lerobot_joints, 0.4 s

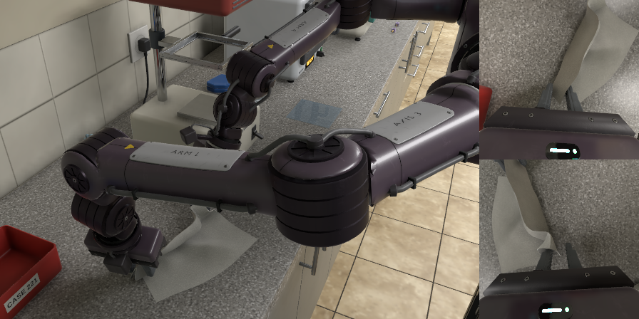R joints 88 -12 -110 60 -46 3 -80, 527 222 27, 18 40 -90, 91 -41 0, 26. L joints 83 63 -94 67 -72 21 -163, 530 420 34, 7 -34 -94, -98 -21 0, 26. Torso joints 795. Camera 144 852 647, 35 -74 -57, -90 -43 2
{"right_j1.pos": 87.8, "right_j2.pos": -11.5, "right_j3.pos": -109.7, "right_j4.pos": 60.5, "right_j5.pos": -45.7, "right_j6.pos": 3.3, "right_j7.pos": -80.1, "right_grip.pos": 24, "left_j1.pos": 82.7, "left_j2.pos": 63.3, "left_j3.pos": -94.5, "left_j4.pos": 67.1, "left_j5.pos": -72.4, "left_j6.pos": 20.6, "left_j7.pos": -162.8, "left_grip.pos": 24, "t1.pos": 795.0}

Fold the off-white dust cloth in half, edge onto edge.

{"right_j1.pos": 89.2, "right_j2.pos": -10.1, "right_j3.pos": -109.0, "right_j4.pos": 62.9, "right_j5.pos": -46.8, "right_j6.pos": 3.1, "right_j7.pos": -79.4, "right_grip.pos": 21, "left_j1.pos": 93.3, "left_j2.pos": 64.7, "left_j3.pos": -103.9, "left_j4.pos": 71.4, "left_j5.pos": -72.8, "left_j6.pos": 22.8, "left_j7.pos": -153.4, "left_grip.pos": 40, "t1.pos": 791.1}
